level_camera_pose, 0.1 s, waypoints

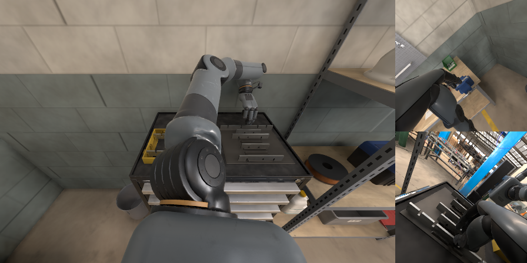R 256 378 553, 0 99 -13, 5 -13 -99, 10, tips 16 33 124, 25 60 125, 6 60 125, -13 40 67. L -442 99 -5, 0 100 0, 100 0 -9, 96, tips 17 13 122, 29 -106 123, 6 -107 125, -18 -107 121. Head -85 39. Camera 437, 0 63 78, 100 0 0
R564595388500599487505487401010t500500500i500500500m500500500r500500500 L389525249500600500600500491096t500500500i500500500m500500500r500500500 E500500

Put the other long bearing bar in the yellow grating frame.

R565596389500599488506488401010t500501499 L389525249500600500600500493096 E501500
